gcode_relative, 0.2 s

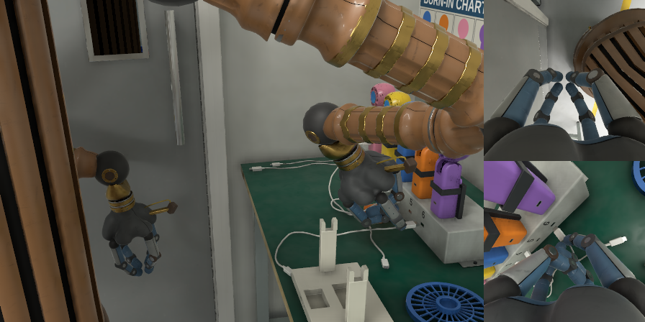R 604 -168 853, 52 -27 -81, -72 38 -58, 0, tips 0 34 114, 10 1 178, -1 -9 139, -9 1 177. L 205 280 671, 16 0 -99, 34 -94 6, 16, tips 0 18 179, 18 0 178, 0 -18 179, -17 0 178. Base. Camera -193 -755 1386, 52 76 -38, 81 -58 -4

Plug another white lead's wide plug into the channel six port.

T1 G91 G1 X0.8 Y-0.6 Z0.1
T2 G91 G1 X0.0 Y0.0 Z0.0 A0.0 B0.0 C0.0 S15.7
